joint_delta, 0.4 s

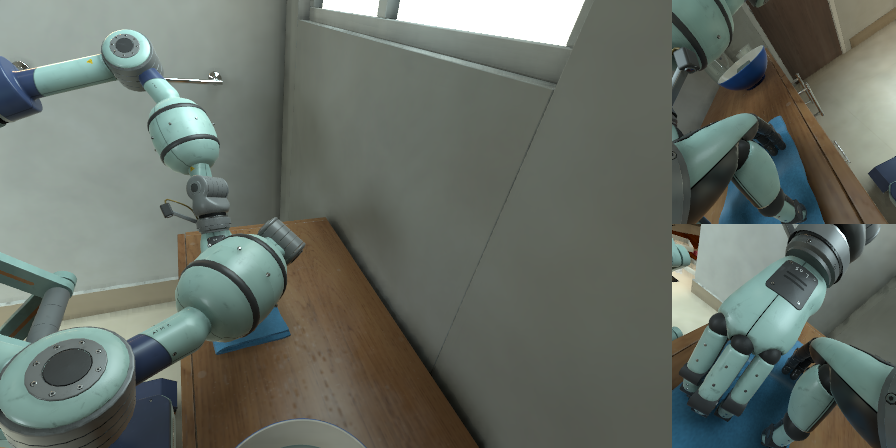R joints 76 32 -81 79 107 -65 -55, 572 -78 20, 0 1 -100, -7 100 1, 74, tips 15 2 124, 21 91 125, 4 91 125, -13 91 121. L joints 111 7 -133 94 -33 17 135, 489 -83 20, 0 0 -100, -7 100 0, 75, tips 15 -2 124, 21 -92 125, 4 -92 125, -13 -92 122. Torso joints 315. Camera 473 -627 548, 37 76 -53, 92 -37 11

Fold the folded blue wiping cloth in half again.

R499499499497500499499466t500518500i500482500m500482500r500482500 L498498499497500503500466t500482500i500518500m500519500r500517500
